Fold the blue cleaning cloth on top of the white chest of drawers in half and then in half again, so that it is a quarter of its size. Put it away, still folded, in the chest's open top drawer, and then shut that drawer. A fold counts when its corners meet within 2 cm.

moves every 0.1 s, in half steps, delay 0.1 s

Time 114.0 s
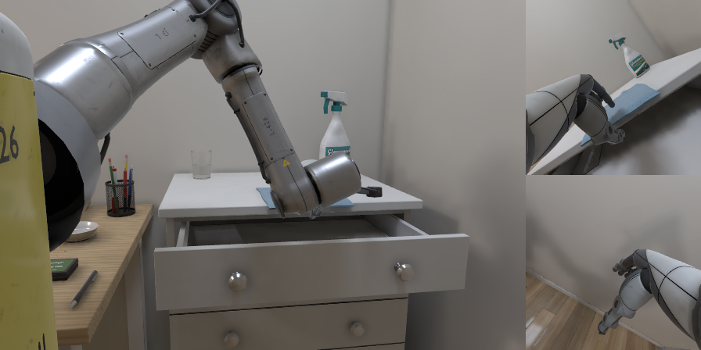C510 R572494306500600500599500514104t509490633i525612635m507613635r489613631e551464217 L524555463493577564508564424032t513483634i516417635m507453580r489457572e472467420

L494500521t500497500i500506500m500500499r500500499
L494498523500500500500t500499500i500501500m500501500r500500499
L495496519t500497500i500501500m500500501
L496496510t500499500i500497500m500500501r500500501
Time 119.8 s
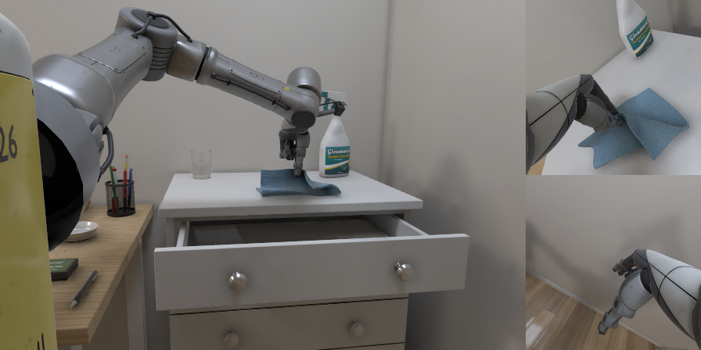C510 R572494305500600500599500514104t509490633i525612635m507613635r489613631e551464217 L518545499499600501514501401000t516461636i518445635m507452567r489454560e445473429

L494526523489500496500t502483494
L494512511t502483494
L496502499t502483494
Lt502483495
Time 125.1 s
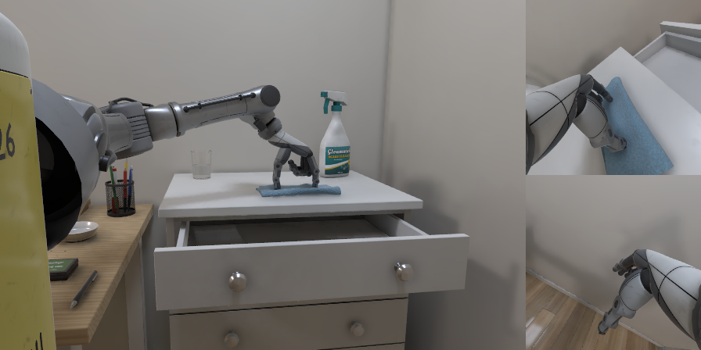C510 R572494305500600500599500514104t509490633i525612635m507613635r489613631e551464217 L519553496502600501401502485055t511497633i516400635m507453580r489457571e428515437

Li500498500
L496504497
L496506497500496500500
L497506495500488500500i500501500
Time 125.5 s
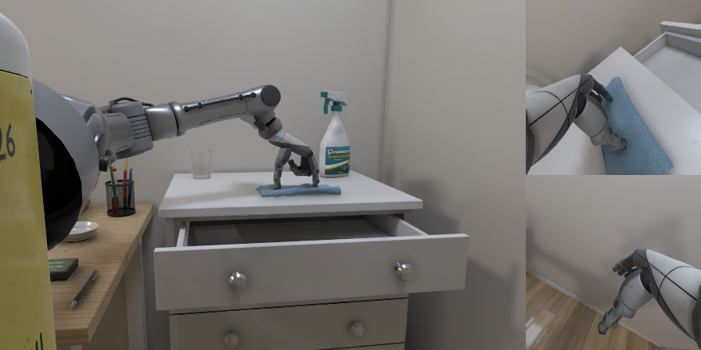C510 R572494305500600500599500514104t509490633i525612635m507613635r489613631e552464217 L519553496501600501401502484055t511497635i516400636m507453580r489457571e428514437

L497506491500478500500m500500499r500500499
L498506489500468500500t500502499
L498504489500462498500r500500498
L498504489500460498500m500500499
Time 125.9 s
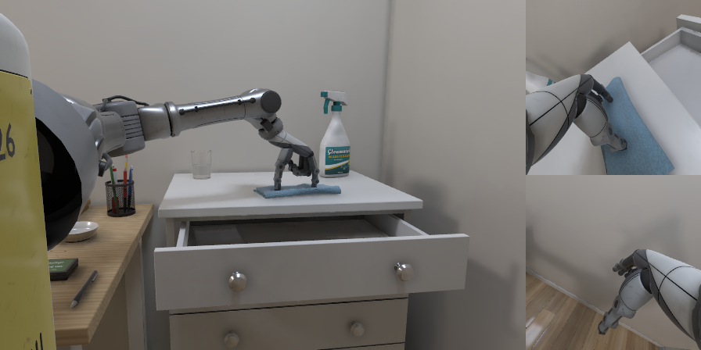C510 R572494305500600500599500514104t509490633i525612635m507613635r489613631e552464217 L519553495501600501405501467056t510499634i516401636m507453579r489457571e425514436

L498504487500460500500t500499500i500501500
L500504488500460500500
L500504488500460500500
L498504487500460500500t500501500i500499500m500500501r500500501
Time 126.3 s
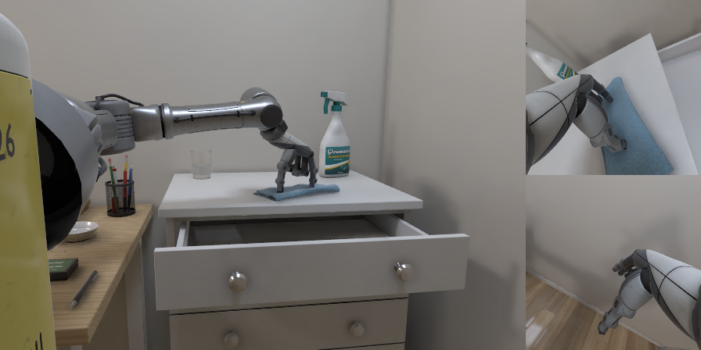C510 R572494305500600500599500514104t509490633i525612635m507613635r489613631e552464217 L519553493501600502419501442055t511498634i516401636m507453578r489457569e421513435

L498504487500460498500t500502500i500497500m500500502r500500502
L498504489500460500500i500497500
L498504489500460500500i500497500
L500504488500460500500t499503500i499497500
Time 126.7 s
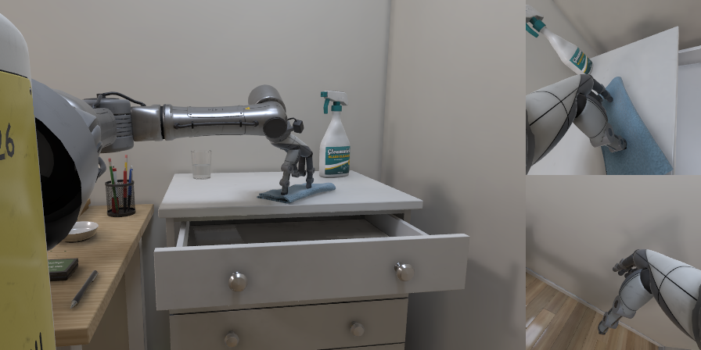C510 R572494305500600500599500514104t509490633i525612635m507613635r489613631e552464217 L519553491500600502439502421056t511498634i517400636m507453580r489457571e421512435

L500504488500460500500t499505500i499495500
L500504490500460500500t499506499i499495499
L498504489500460500500t499507499i500494499
L498504487500460500500t499507499
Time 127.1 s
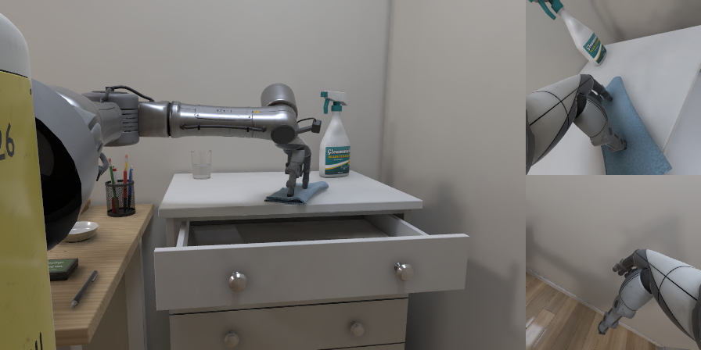C510 R572494305500600500599500514104t509490633i525612635m507613635r489613631e552464217 L520553489500600501467501405058t510499634i516397636m507453580r489457571e425507436

L498504487500460500500t499507499i500495499
L500504488502460500500t499507499
L500504490502458500500
L498504489500458500500i500498499
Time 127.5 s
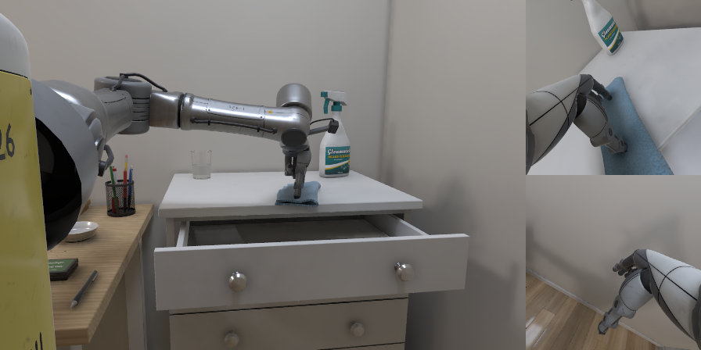C510 R572494305500600500599500514104t509490633i525612635m507613635r489613631e551464217 L520553487500600502496502400064t510503634i516394635m507453580r489457571e432500436

L495502491500464500500t500499500i500501500
L495502493502472502500t500498500i500502500m500500499r500500499
L495502493502482500500i500502501m500500498
L497502495500492500500t500497500
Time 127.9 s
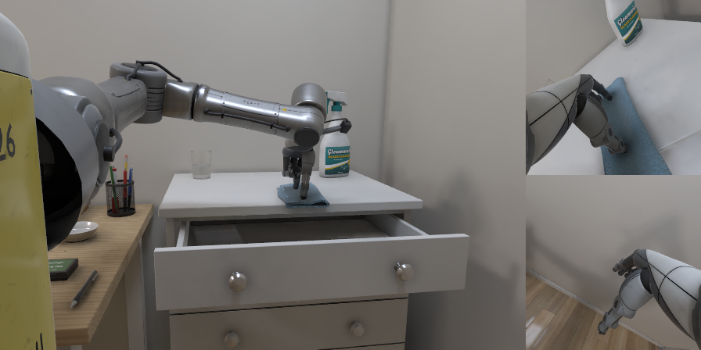C510 R572494306500600500599500514104t509490633i525612635m507613635r489613631e551464217 L521553486499600502516502401063t510503634i516395635m507453579r489457570e437497436

Li500502500r500500499
hold
Li500502500
Lt500497501i500503501e502516502
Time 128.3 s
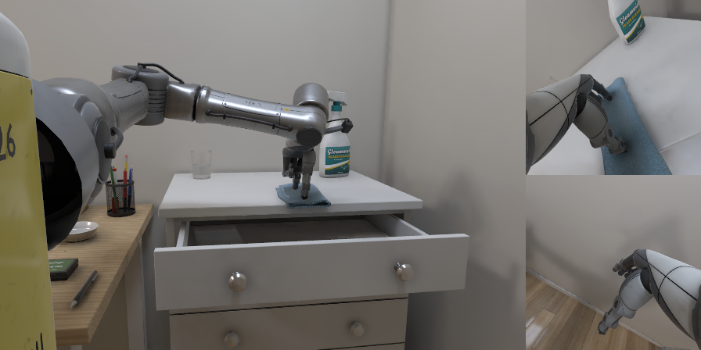C510 R572494305500600500599500514104t509490633i525612635m507613635r489613631e551464217 L520553486499600501517501402062t510502633i516395635m507453578r489457570e438498436

L496488497506498501500
L497466495512500502500t500499500i500501500m500500501r500500501
L499454484520502501500t500501500i500498500m500500502
L500460464526502503500t500503500r500500502
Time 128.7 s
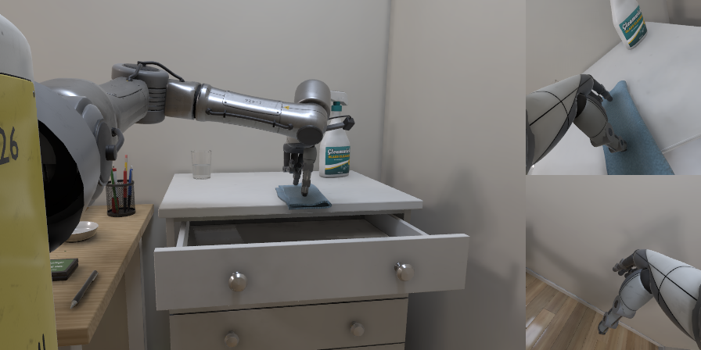C510 R572494306500600500599500514104t509490633i525612635m507613635r489613631e551464217 L521548485498600509517509402060t510501634i516396636m507453579r489457570e437494436

L501474445528502503500t500497500i500503500r500500501
L502484440528502503500
L503488438528502505500t500491501i500507501m500500497r500500497
L505492436528502505500t500500499i500500499m499500500r501500500
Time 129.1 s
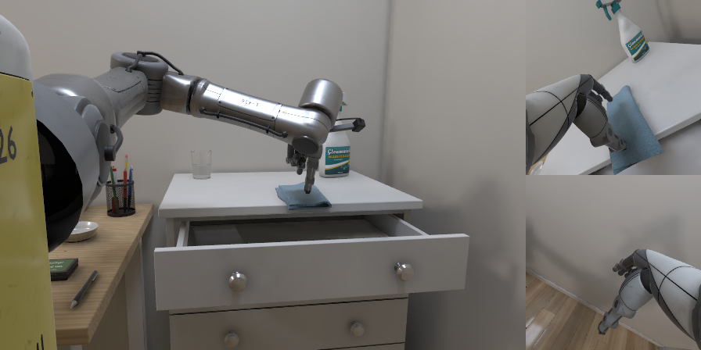C510 R572494305500600500599500514104t509490633i525612635m507613635r489613631e551464217 L522544474496595530515531406055t511497634i516400636m507453579r489457571e438494436

L505498438528502505500t500498500i500502500m500500501r500500501
L504506440530502505500t500498499i500502499e533556510
L505518450528502505500t501494500i500506500e535530506
L504532466524502504500t501491500i500508500e540502501
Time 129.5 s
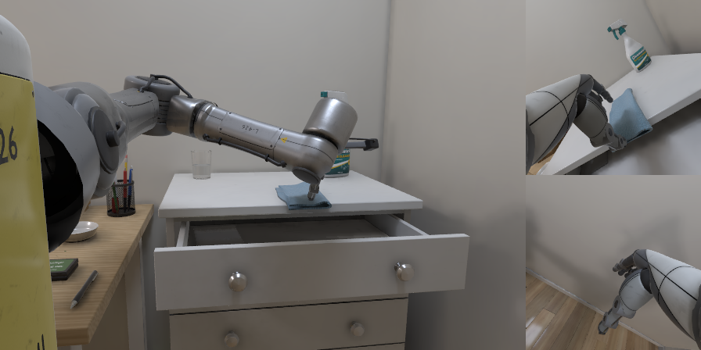C510 R572494306500600500599500514104t509490633i525612635m507613635r489613631e551464217 L523545463493586550512550414049t511494634i516404635m507453580r489457571e444503437

L501540482520502503500t501495500e541482497
L499538492516502501500t501496500i500505500e540476495
L498534498514502500500t501496500i500505500e535478496
L495524505512502502500t500498500i500502500e527488497
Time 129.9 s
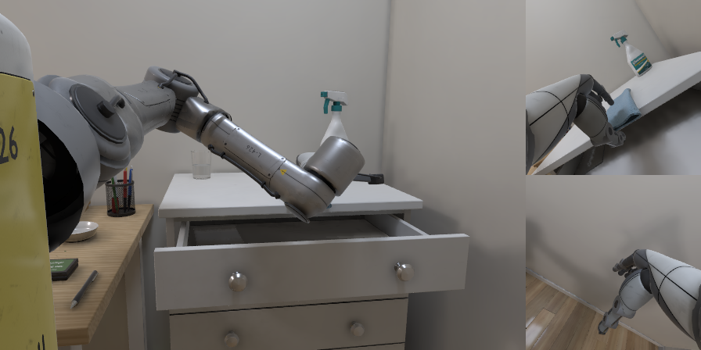C510 R572494306500600500599500514104t509490633i525612635m507613635r489613631e551464217 L524553461493578562510562422039t512487634i516412635m507453580r489457571e452498437

L493514515508500503500t500494500i500506500m500500498r500500498
L492508521t500500501i500501500m499500500r501500500
L492502523500500500500t500501500i500502500m500500501r500500501
L494498523t500501500i500498500m500500501r500500501
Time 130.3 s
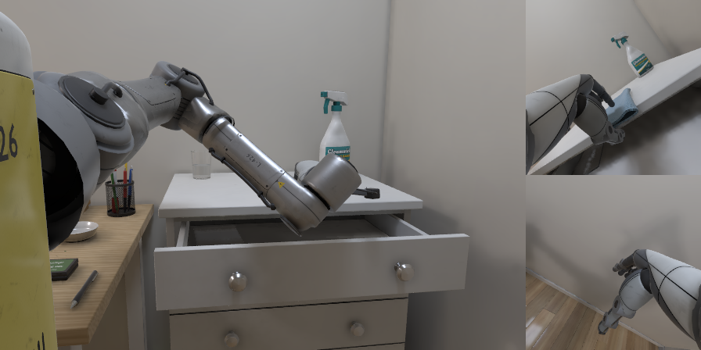C510 R572494306500600500599500514104t509490633i525612635m507613635r489613631e551464217 L523555465492576564509565424035t513485634i516415636m506453580r490457571e452498437

L495496519i500499500
L496496511
hold
hold
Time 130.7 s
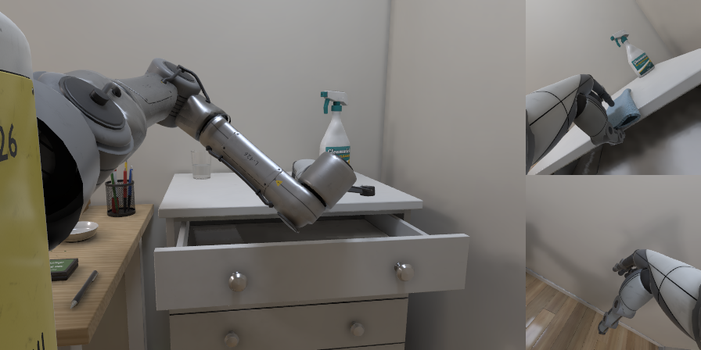C510 R572494305500600500599500514104t509490633i525612635m507613635r489613631e551464217 L522555469492576564509565424035t513485634i516414635m507453580r489457572e450496437

hold
L499498496t500497500i500503500
L499496494t500498500
L499496492t500493499i500507499m500500497r500500498
L499494492t500499500i500502500m500500499r500500499
L499494492t501497500i500504500m500500501r500500501
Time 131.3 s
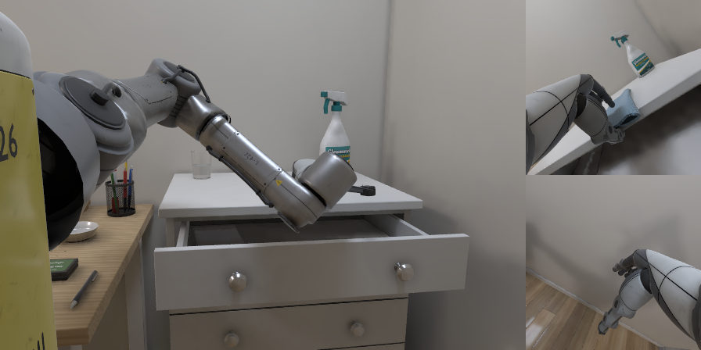C510 R572494306500600500599500514104t509490633i525612635m507613635r489613631e551464217 L523555468492576564509565424028t513481634i516419635m507453579r489457570e451497437

L499496492t501496500i500504500r500500501
L499496492t501492500
L499496494t501496500i500504500
L499494494t501495500i500504500
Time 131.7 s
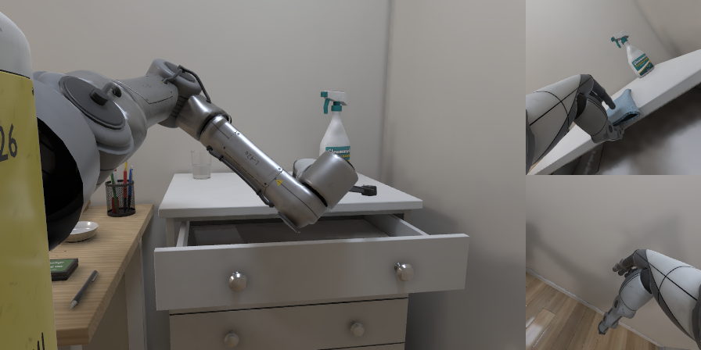C510 R572494306500600500599500514104t509490633i525612635m507613635r489613631e551464217 L523554466493576564509565424021t514475634i517423635m507453580r489457571e451497437

L499494494i500504500
L499496494i500504500
L499496494t500497500i499504500
L499494494t501497500i500504500
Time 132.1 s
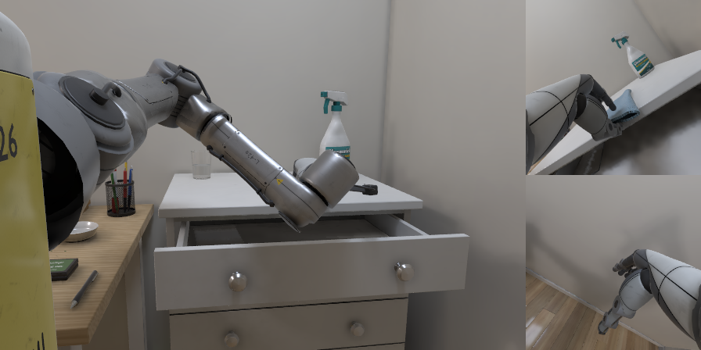C510 R572494306500600500599500514104t509490633i525612635m507613635r489613631e551464217 L523554466492576564509565424016t515472634i517427635m507453580r489457571e451497437

L499494494i500504500
Lt500497500i500505500
Lt500497500i500505500
Lt500497500i500505500
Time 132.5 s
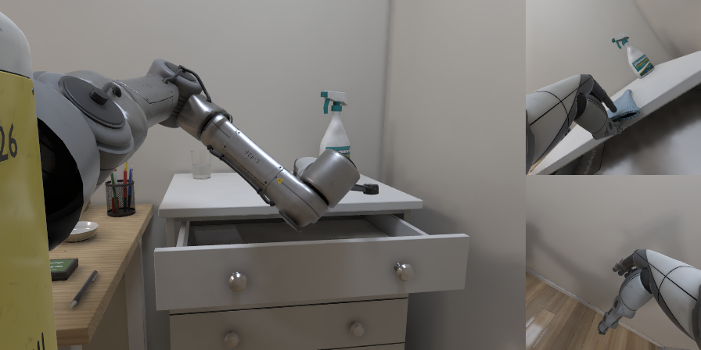C510 R572494306500600500599500514104t509490633i525612635m507613635r489613631e551464217 L523553465492576564509565424010t515468634i517433635m507453580r489457571e451497437

Lt501497500i501505500
Lt501497500i501505500
Lt501497500i501505500
Lt500497500i500505500
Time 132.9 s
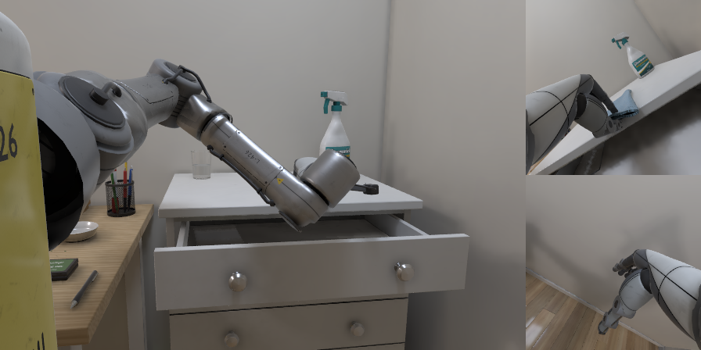C510 R572494306500600500599500514104t509490633i525612635m507613635r489613631e551464217 L523553465492576564509565424003t516465634i518439636m507453580r489457571e451497437

Lt500497501i500506500
Lt501496500i501506499
Lt501494500i501507498
Lt501493499i501507498
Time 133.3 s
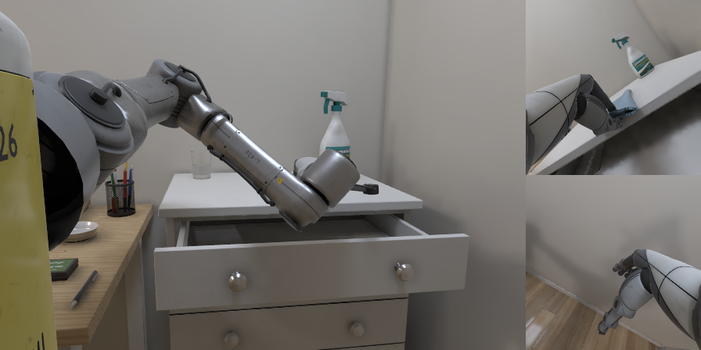C510 R572494305500600500599500514104t509490633i525612635m507613635r489613631e551464217 L523553465492576564509565424000t516463635i518442636m507453580r489457571e451497437

Lt500497499i500503499
L498496500498500500500t501492498i501509498m500500499r500500499
L497484504490500498500t501488496i502513496m500500496r500500497
L496470511480500499500t502485496i503515495r500500497
L495458517472502497500t502485495m500500497r500500497
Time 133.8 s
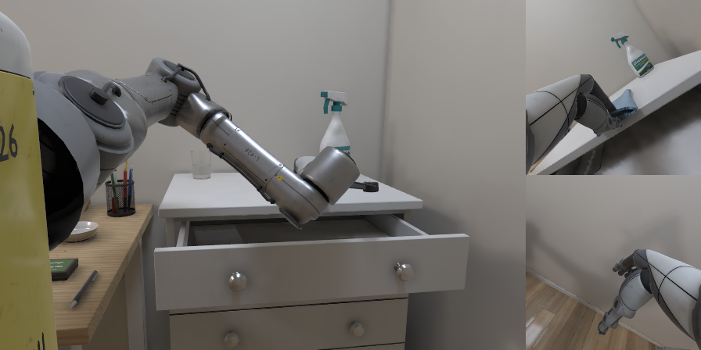C510 R572494306500600500599500514104t509490633i525612635m507613635r489613631e551464217 L523552466493580560509561421000t516463635i518443636m507453578r489456569e448493436

L494452521468502496500t501485495i502514495m500500497r500500497
L493450529468502496500t502485495m500500497r500500497
L491452537468502496500t502485495m500500497r500500497
L490456543470500497500t502484495m500500497r500499497
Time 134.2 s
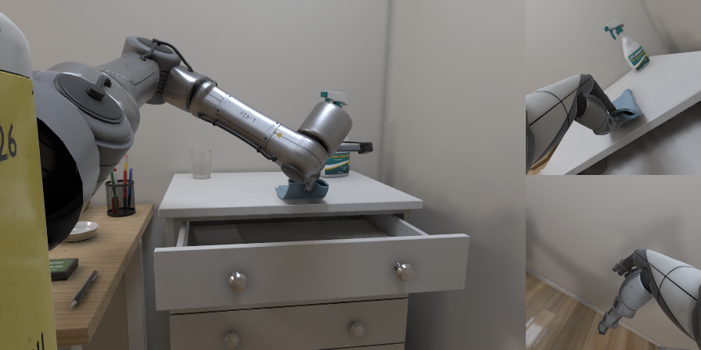C510 R572494305500600500599500514104t509490633i525612635m507613635r489613631e551464217 L522543471495591540510541409000t516463635i518445636m507453574r489456566e439483433

L489462549472500495500t502484495m500500497r500499497
L489470553472500495500t502484495m500500497r500499497
L488480557472500497500t502484495m500500497r500499498
L488492559472500497500t502484495m500499497
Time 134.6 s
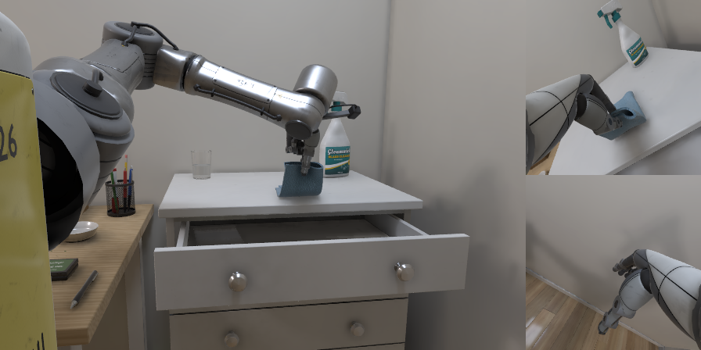C510 R572494306500600500599500514104t509490633i525612635m507613635r489613631e551464217 L520537481497598519510519402000t516463635i518445636m507453570r489455562e436480432

L486504558472500495500t502484495r500498499
L486512556474500496500t502484495
L488520555474500497500t502484495
L489530549472500497500t502484495
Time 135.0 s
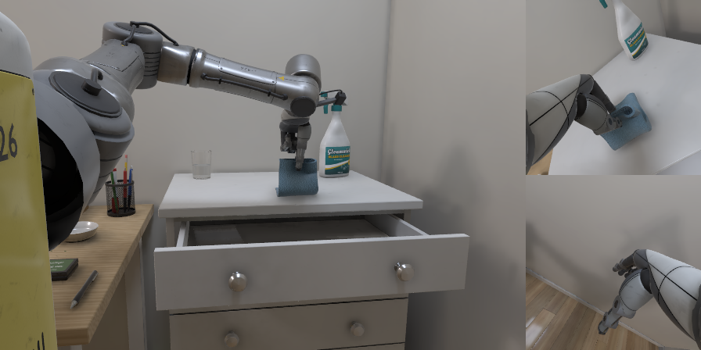C510 R572494306500600500599500514104t509490633i525612635m507613635r489613631e551464217 L518539493500600498510498401000t516463635i518445636m507452568r489453560e438481432

L490536543472500497500t502484495
L492534533478500498500t502484495
L496526524484500497500t502484495
L496514511492500499500t502484495
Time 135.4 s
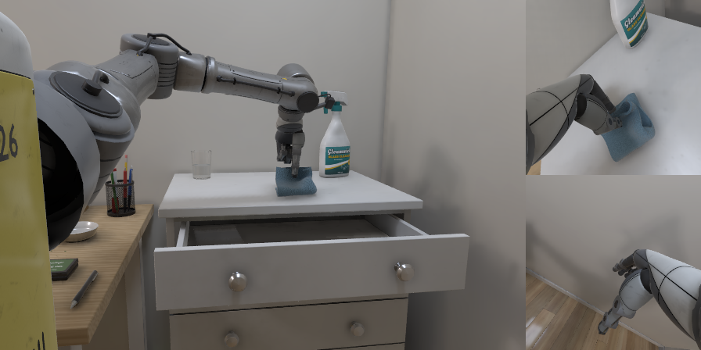C510 R572494306500600500599500514104t509490633i525612635m507613635r489613631e551464217 L517546501502598478510478403000t516463635i518445635m507452568r489453560e445486434

L498502502498500500500t502484495
Lt502484495
Lt502484495
Lt502484495
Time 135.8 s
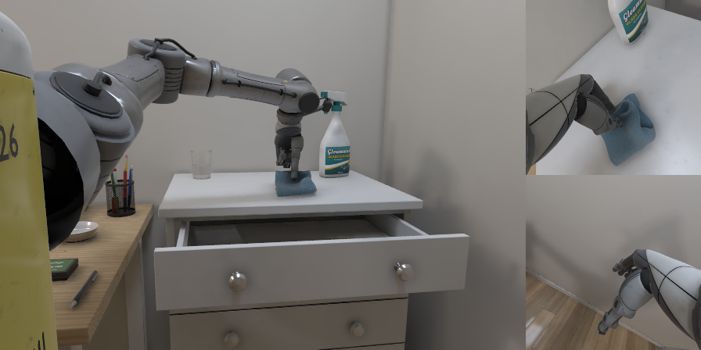C510 R572494305500600500599500514104t509490633i525612635m507613635r489613631e551464217 L517547502502597476510475404000t516463635i518445635m507452568r489453560e446487435

Lt501488496i501507497m500500503r500501502
Lt500496498i499496499m500501506r500503507
Lt500502499i499488500m500501511r500501508
Lt500503500i499489500r500501506
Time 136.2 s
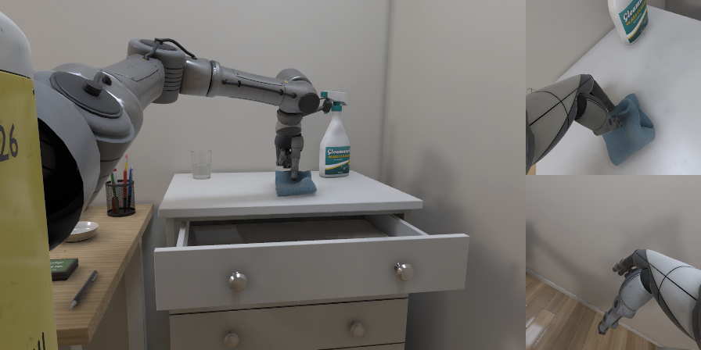C510 R572494306500600500599500514104t509490633i525612635m507613635r489613631e551464217 L517547502502597476510476403000t516463634i517439635m507453575r489456567e446487435

Lt499504500i499491500m500500506r500501505
Li499497500
Lt500501500
Lt500502500i500499500
L498498500t499505500i500495500
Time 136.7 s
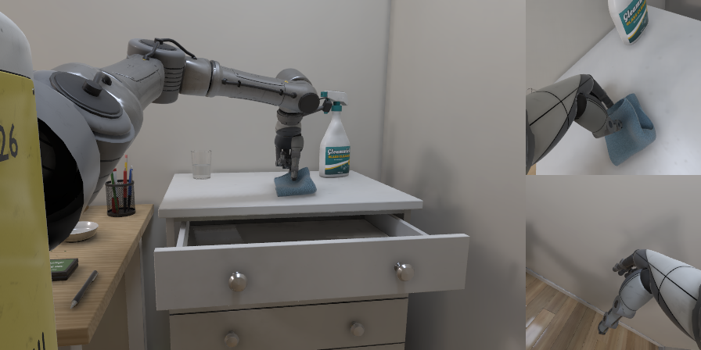C510 R572494306500600500599500514104t509490633i525612635m507613635r489613631e551464217 L517547502502597476510476403008t516467634i516432635m507453581r489457571e446487435

L497498504t500502500i500498500
L497494508t499504500i499496500
L496488510t500502500i500498500
L497476508508504499500t499505500i500495500
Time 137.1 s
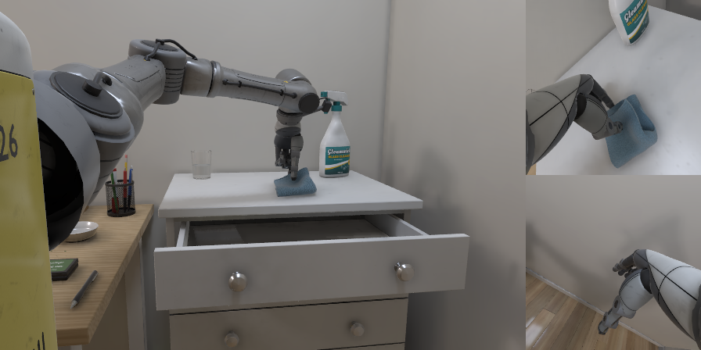C510 R572494306500600500599500514104t509490633i525612635m507613635r489613631e551464217 L517547503502597476510476404013t515470634i516429635m507453581r489457571e446487435

L499464506516512501500t500501500i500499500
L501460496520528500500t499504500i499496500
L503462484523542498500t499506500i500494500
L506472477521550498500t499509500i500490500
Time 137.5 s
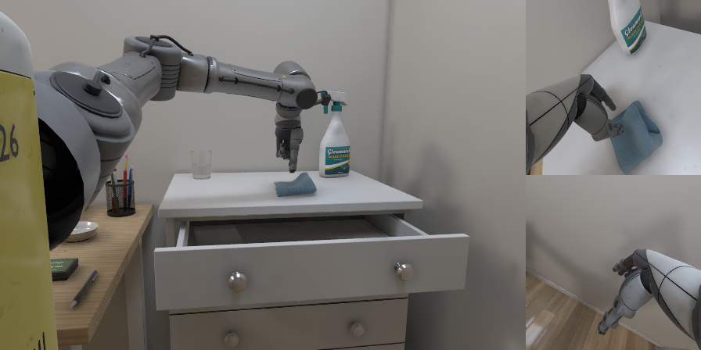C510 R572494306500600500599500514104t509490633i525612635m507613635r489613631e551464217 L517541505500599485500485401018t515473634i516425635m507453581r489457571e443484434

L507480471515552497500t499507500
L507488473511554496500
L505494481509554495500
L502500488505554495500t500501500
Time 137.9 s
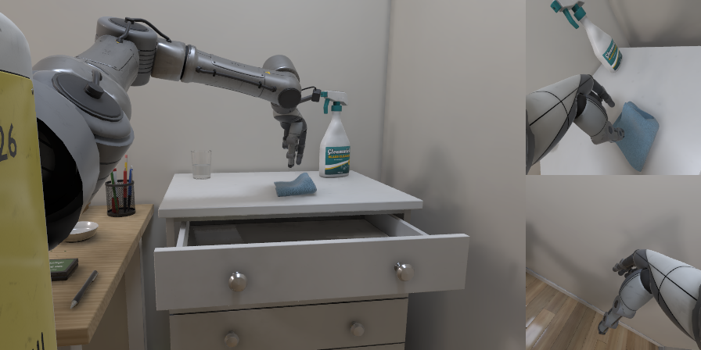C510 R572494305500600500599500514104t509490633i525612635m507613635r489613631e551464217 L519537500499600499458499409032t513482634i516416635m507453581r489457571e431477430

L499506494501554496500
L497508495500556498500
L496510497500556498500
L496508497498554498500
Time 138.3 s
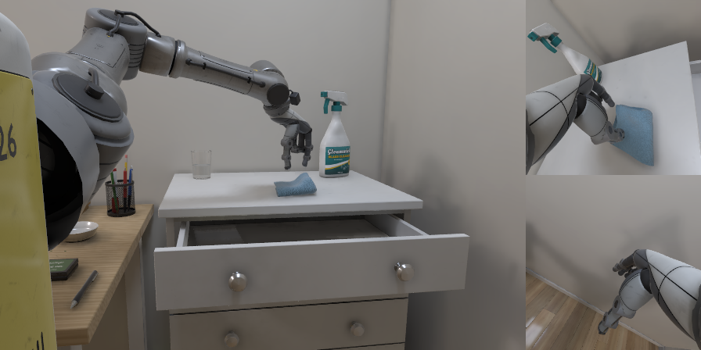C510 R572494306500600500599500514104t509490633i525612635m507613635r489613631e551464217 L519539499500600501428501430033t513483634i516416635m507453581r489457571e429476429

L499506496498554500500
L499506496500554500500
L499506496500552498500
L499506496500544498500
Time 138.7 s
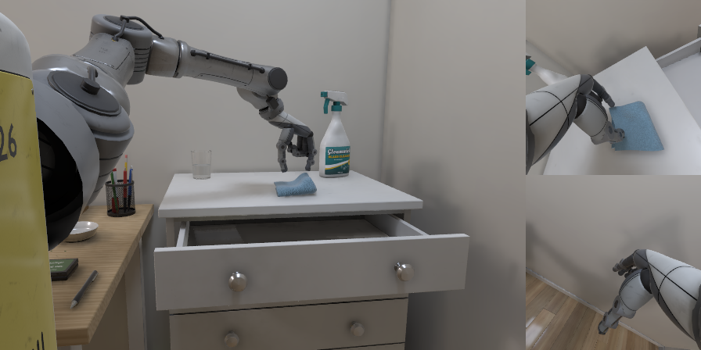C510 R572494306500600500599500514104t509490633i525612635m507613635r489613631e551464217 L519541499501600501405501469033t513483634i516416635m507453581r489457571e434479431

L498502498500532500500
L498500498500518500500
hold
hold
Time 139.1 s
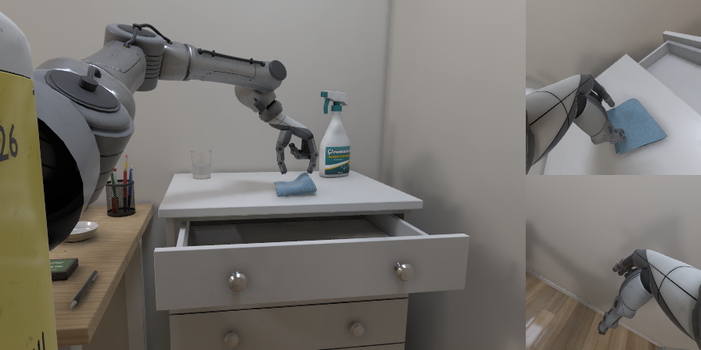C510 R572494306500600500599500514104t509490633i525612635m507613635r489613631e551464217 L519542499502600501401502488033t513483634i516416635m507453581r489457571e437481432

hold
L494512497500502502500
L490528496500504502500
L489534496500504500500
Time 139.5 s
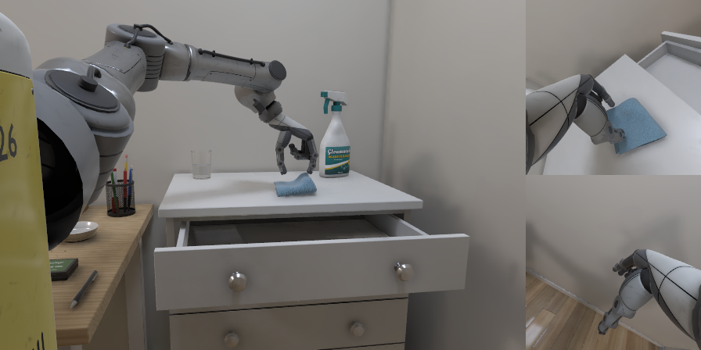C510 R572494305500600500599500514104t509490633i525612635m507613635r489613631e551464217 L519544499501600500401501489033t513483634i516416635m507453581r489457571e437482432

L490528496500504500500t500502500i500498500
L492522497
L496518497
L498510498i500499500
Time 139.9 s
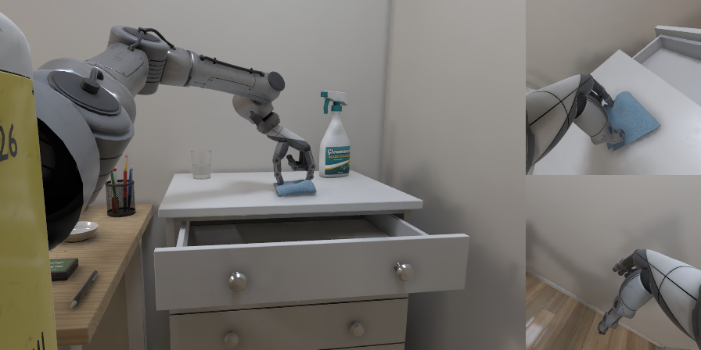C510 R572494305500600500599500514104t509490633i525612635m507613635r489613631e551464217 L517551499501600500400501492035t513484634i516413635m507453581r489457571e438482433

Lt500502500
hold
Li500501500
Lt500501500i500502500
Lt500496500i500505500
L498500498t501493500i500509500
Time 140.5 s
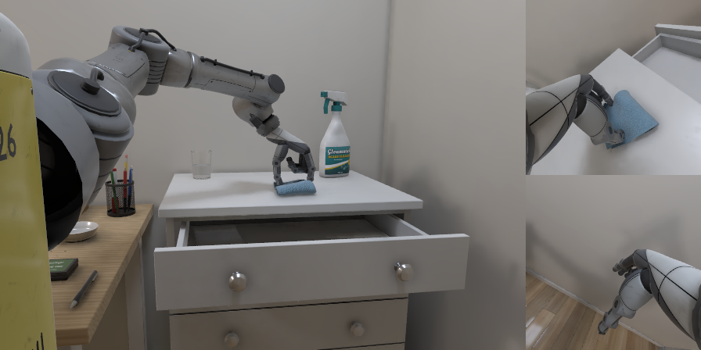C510 R572494305500600500599500514104t509490633i525612635m507613635r489613631e551464217 L517551499501600500400501492035t513484634i516413635m507453581r489457571e438482433

Lt501490500i500511500
L498500498t501491500i500512500
Lt501492500i500505500
Lt500498500i500506500
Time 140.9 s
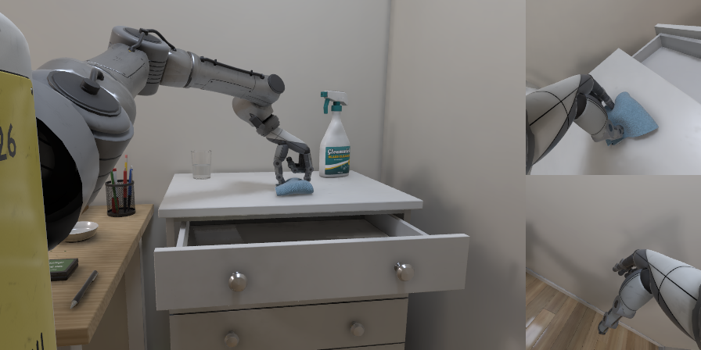C510 R572494305500600500599500514104t509490633i525612635m507613635r489613631e551464217 L517551499501600500400501492022t514476634i516423636m507453580r489457571e438482433

Lt501497500
Lt500497499i501505499
L498500498t501489498i502512498m500500497r500500498
Lt502483496i503518496r500500497
Lt501483496i502517496m500500496r500500497
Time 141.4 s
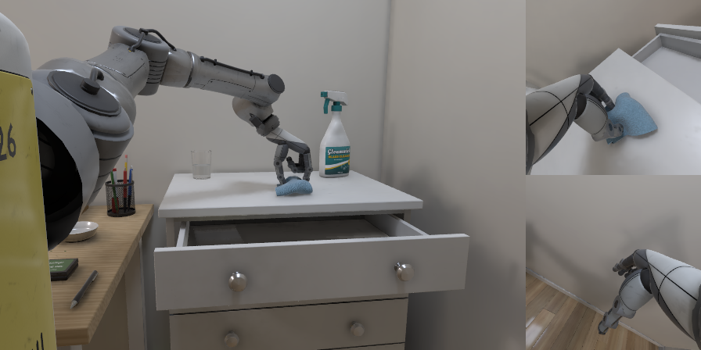C510 R572494305500600500599500514104t509490633i525612635m507613635r489613631e551464217 L517551499501600500400501492014t515471634i517428635m507453579r489456570e438482433

Lt501485496i502514496m500500497r500500497
Lt500489497i501511497m500500497r500500497
Lt500493498i501508498m500500497r500500497
Lt500495499i500505499m500500497r500500497
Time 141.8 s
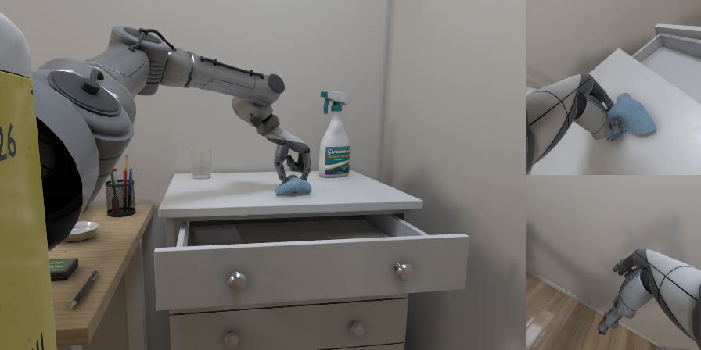C510 R572494305500600500599500514104t509490633i525612635m507613635r489613631e551464217 L517551499501600500400501492009t516467633i517432635m507453574r489456566e438482433

Lt500497500i500504500m500500497r500499497
L500498498t500498500i500502500m500499498
L499482494t500498500m500499500r500499500
L500466486m500500502r500500502
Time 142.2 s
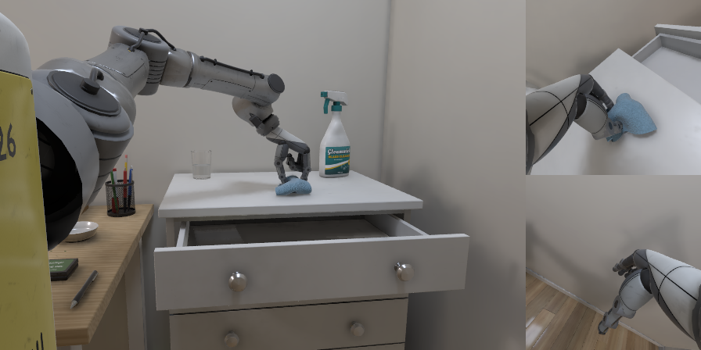C510 R572494305500600500599500514104t509490633i525612635m507613635r489613631e551464217 L517551499501600500400501492012t515469634i516431635m507452571r489455563e438482433

L503446472t500498500i500502500m500501504r500500503
L506436456m500501504r500501503
L511452435r500501503
L516476418498498500500m500500502
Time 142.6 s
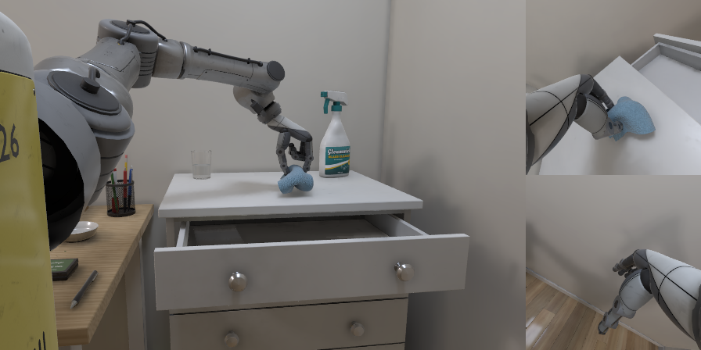C510 R572494306500600500599500514104t509490633i525612635m507613635r489613631e551464217 L518540492501600500400501491012t515470634i516430636m507453575r489456566e431477430

L520492410498496500500m499500502r500500502
L520496408
L518498408500498498500m500500502
L518496408500496498500r500500501
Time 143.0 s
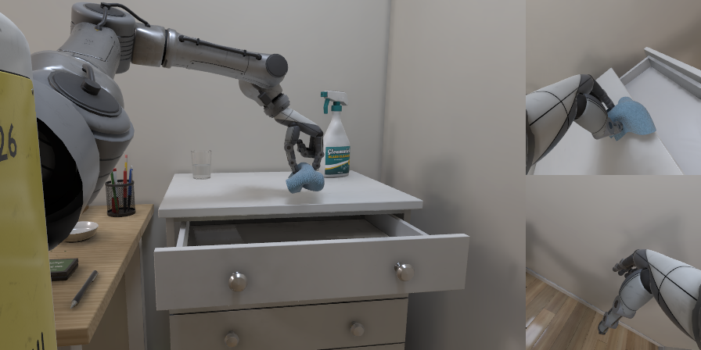C510 R572494306500600500599500514104t509490633i525612635m507613635r489613631e551464217 L523539473501600500401501489012t515470634i516430636m507454577r489456569e423472426

L518498408
L518506412498498500500
L515528425498498500500
L512552441
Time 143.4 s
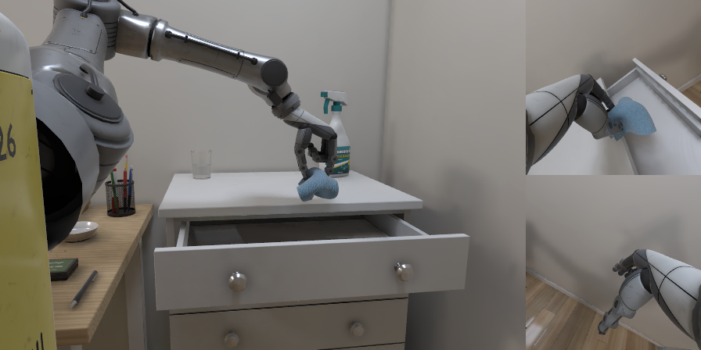C510 R572494305500600500599500514104t509490633i525612635m507613635r489613631e551464217 L527540454501600501401501487012t515470634i516430636m507454578r489456570e421468423

L506574465
L500584486
L499584496
L498576498500498498500
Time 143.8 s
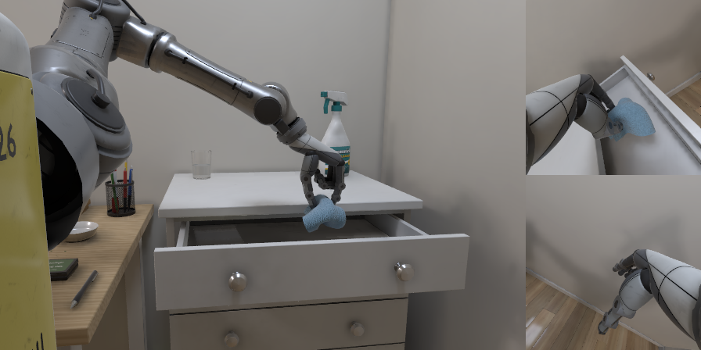C510 R572494306500600500599500514104t509490633i525612635m507613635r489613631e551464217 L528554448501600500401501487012t515470634i516430636m507454578r489456570e424469424

L496558497
L496538497
L498518498
hold
